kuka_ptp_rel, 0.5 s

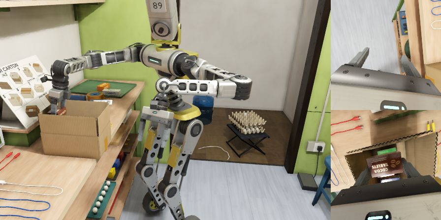R joints 87 4 -80 49 69 -95 86, 599 -69 184, 15 -14 -98, -68 -73 0, 80. L joints 43 86 -42 124 66 -80 63, 407 398 179, 38 17 -91, 42 -91 1, 90. Torso joints 438. Base. Camera 917 1138 675, -57 -73 -38, -79 61 1

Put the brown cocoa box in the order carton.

R: PTP_REL {A1 -7.74, A2 -0.99, A3 -2.80, A4 -3.08, A5 -3.69, A6 8.44, A7 -0.07}
R: GRIP(72.0)
